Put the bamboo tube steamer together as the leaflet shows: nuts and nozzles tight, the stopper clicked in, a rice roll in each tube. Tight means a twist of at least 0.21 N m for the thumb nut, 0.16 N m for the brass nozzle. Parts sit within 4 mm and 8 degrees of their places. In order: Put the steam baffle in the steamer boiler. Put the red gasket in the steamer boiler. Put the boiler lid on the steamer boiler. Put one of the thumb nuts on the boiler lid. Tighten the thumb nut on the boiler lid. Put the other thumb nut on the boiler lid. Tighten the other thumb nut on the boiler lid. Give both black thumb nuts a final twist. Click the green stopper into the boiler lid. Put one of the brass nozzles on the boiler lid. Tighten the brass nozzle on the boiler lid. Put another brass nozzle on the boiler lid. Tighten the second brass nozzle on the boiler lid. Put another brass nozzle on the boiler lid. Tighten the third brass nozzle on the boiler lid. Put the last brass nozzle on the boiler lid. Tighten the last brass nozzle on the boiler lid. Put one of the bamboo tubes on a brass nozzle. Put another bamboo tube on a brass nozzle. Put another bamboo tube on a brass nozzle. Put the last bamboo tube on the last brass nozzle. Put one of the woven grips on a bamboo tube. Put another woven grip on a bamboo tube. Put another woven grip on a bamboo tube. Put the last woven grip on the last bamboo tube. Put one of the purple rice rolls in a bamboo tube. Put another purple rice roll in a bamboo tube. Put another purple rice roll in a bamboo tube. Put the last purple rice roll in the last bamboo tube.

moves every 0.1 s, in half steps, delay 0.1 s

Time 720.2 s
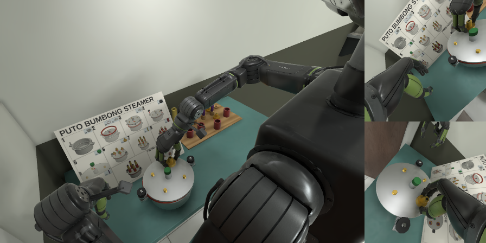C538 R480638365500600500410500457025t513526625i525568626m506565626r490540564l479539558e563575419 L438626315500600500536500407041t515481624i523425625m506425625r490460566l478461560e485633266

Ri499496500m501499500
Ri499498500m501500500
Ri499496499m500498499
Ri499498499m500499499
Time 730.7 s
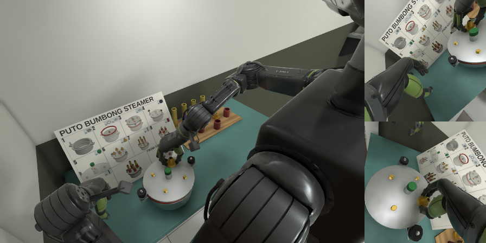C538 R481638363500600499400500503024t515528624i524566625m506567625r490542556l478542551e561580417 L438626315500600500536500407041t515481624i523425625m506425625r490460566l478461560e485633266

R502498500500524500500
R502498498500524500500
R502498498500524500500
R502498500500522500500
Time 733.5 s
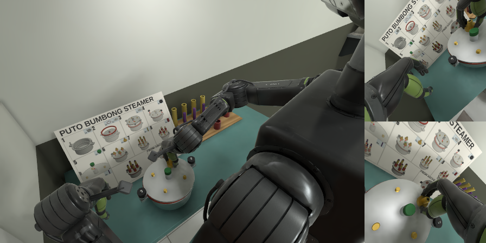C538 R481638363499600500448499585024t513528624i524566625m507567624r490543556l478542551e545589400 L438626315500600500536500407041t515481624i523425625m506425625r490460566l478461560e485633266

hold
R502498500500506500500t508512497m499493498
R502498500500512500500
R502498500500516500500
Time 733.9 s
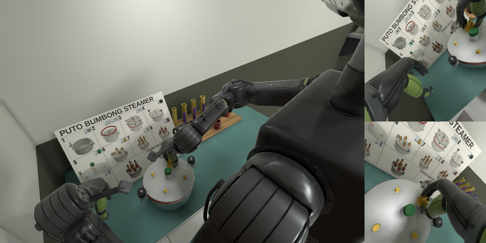C538 R481638363499600500450499586024t513528624i524566625m506567624r490543556l478542551e545589399 L438625315500600500536500407041t515481624i523425625m506425625r490460566l478461560e485633266

R502498500500516500500
R504498500500516500500
R504498502500516500500t503512497
R504498502500516500500
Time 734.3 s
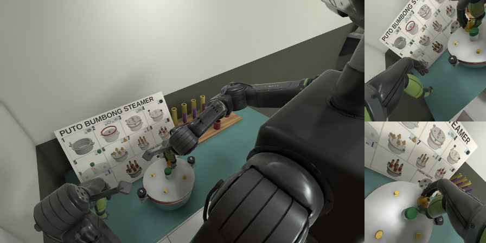C538 R481638363499600500459499591025t517527624i524566625m506568625r490543556l478542551e543590397 L438626315500600500536500407041t515481624i523425625m506425625r490460566l478461560e485633266

R504498502500516500500
hold
hold
hold
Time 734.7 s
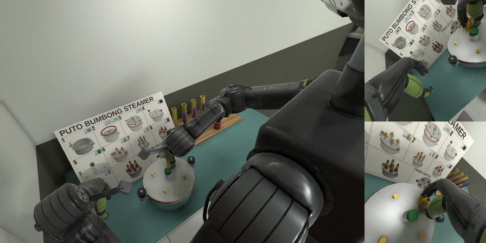C538 R481638363499600500468500595025t516527624i524566625m506568625r490543556l478542551e542591395 L438626315500600500536500407041t515481624i523425625m506425625r490460566l478461560e484633266

hold
hold
Rt503513497
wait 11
Rt502511497i499496499
Rt501505499i500498500m500497499
Rt500499500i500501500m500501500
Rt500497500i500503500m500503500
Rt500496500i500505500m500505500
Rt500492500i499510500m500507500r500499502l500499501
Ri499510500m500506500r500498506l501498505
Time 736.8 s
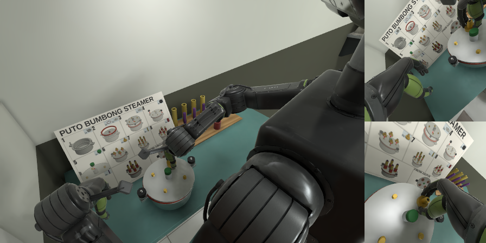C538 R481638363499600500469500595032t515523624i524570625m506571625r490543556l478542551e542591395 L438625315500600500536500407041t515481624i523425625m506425625r490460566l478461560e485633266

Ri499506500r500499505l501499505
Ri500501500r500499506l501500505
Rr500499505l501499504
Rl501499503
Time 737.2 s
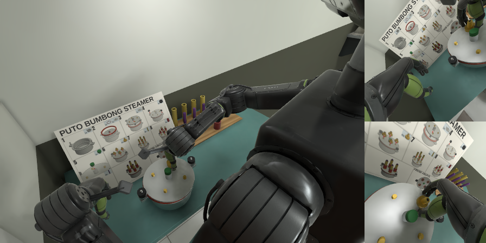C538 R481638363500600500469500595044t515517624i523577625m506576625r490541563l478540556e542591395 L438626315500600500536500407041t515481624i523425625m506425625r490460567l478461560e485633266

Rl501499502
Rl500500501
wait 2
R502498500500490500500t500499500i500501500m500502500
R502498500500476500500t500498500i500502500
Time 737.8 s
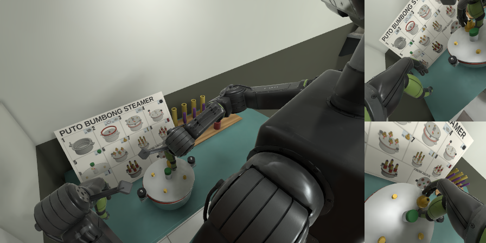C538 R481638363500600500468500595045t515517624i524577625m506576625r490540566l479539559e542591395 L438626315500600500536500407041t515481624i523425625m506425625r490460566l478461560e485633266

R504498500500462500500e515482529
R504498500500450500500
R504498500500442500500
R502498500498438500500
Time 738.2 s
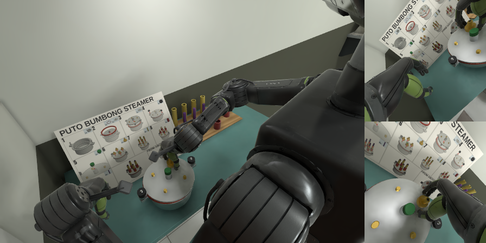C538 R481638363500600501441499580048t515515624i524578625m506578625r490540566l479539559e545588400 L438625315500600500536500407041t515481624i523425625m506425625r490460566l478461560e485633266

R502498500498440500500e534478542
R504498500500446502500
R504498498500456502500
R502498500498470500500
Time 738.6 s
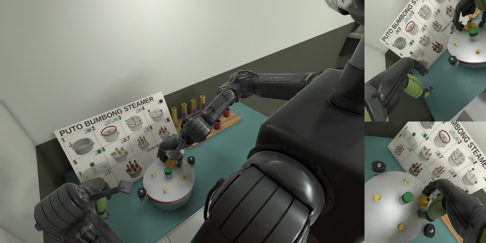C538 R481638363499600500413499549048t515515624i524579625m506578625r490540566l479539559e552584409 L438625315500600500536500407041t515481624i523425625m506425625r490460567l478461560e485633266

R502498500498484500500
hold
hold
Rt500505500i500495500m500495500
hold
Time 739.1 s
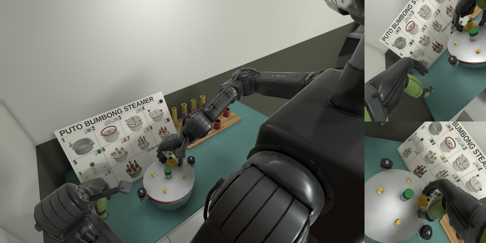C538 R481638363499600500408500539048t515515624i524579625m506578625r490540566l478539559e555583412 L438626315500600500536500407041t515481624i523425625m506425625r490460567l478461560e485633266

Rt500501500i500499500m501500500
Rt500505500i500498500m500499500r500500499
Rt499503500i500495500m500495500r501500500
Rt499511500i500488500m500488500
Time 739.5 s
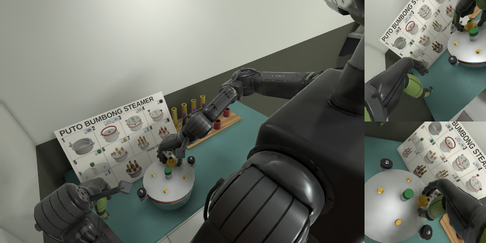C538 R481638363499600499408500539040t516520624i524575625m506575625r490540566l478539559e555584412 L438626315500600500536500407041t515481624i523425625m506425625r490460567l478461560e485633266

R502498498500502500500t500511500i500488500m500488500r500500501
R502498498500506500500t500508500i500495500m500493500
R504498498500508500500t501504499i499499499m500499499r499500499
R504500500500512500500t500509497i499497498m500496497r500500497l500500497
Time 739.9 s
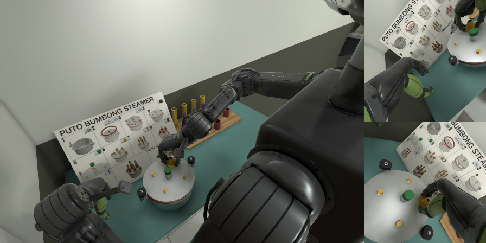C538 R481638363499600499409500542025t515527625i524566626m506567626r490540566l479539559e555584411 L438626315500600500536500407041t515481624i523425625m506425625r490460566l478461560e485633266

R504500500500514500500t500513496i499494498m499493496l501500497
R502498500500518500500t501515496i499491498m499490497r500500497
R502498502500520500500r500500497l501501498
R504498502502520500500i499493498l500500498e483498487
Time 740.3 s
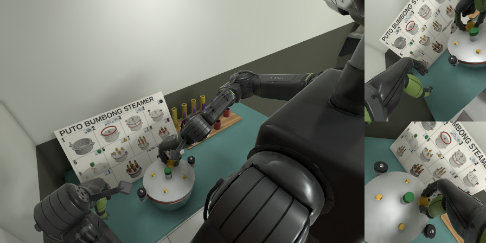C538 R481638362499600499415500552023t514529624i523564625m506568625r490540563l479539556e553585409 L438626315500600500536500407041t515481624i523425625m506425625r490460566l478461560e485633266

R504498502502520500500r500500497l500500498
R504498502500520500500r500500497l500500498
R504498502500522500500
R506498504500522500500r500501497l500501498
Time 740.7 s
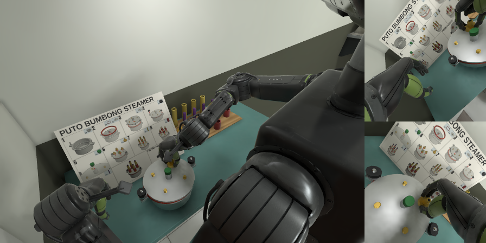C538 R481638362499600500423499564023t514528624i524564625m506568626r490540559l479540554e550585407 L438626315500600500536500407041t515481624i523425625m506425625r490460566l478461560e485633266

R506498504500520498500
R504498502500516498500
R504500502500510500500t503515496i499493498m500489496r500501499l500501499
R506500502500508500500
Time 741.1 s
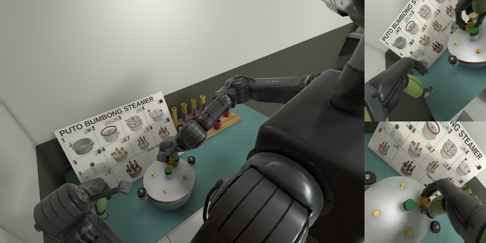C538 R481638362499600500431500573023t512528624i524564625m506568626r490541557l479541552e548587404 L438626315500600500536500407041t515481624i523425625m506425625r490460566l478461560e485633266

R506498502500508500500
R504498502500508498500t505515496r499502499l500501499
R504500502500508498500t504515496
R504500502500508500500
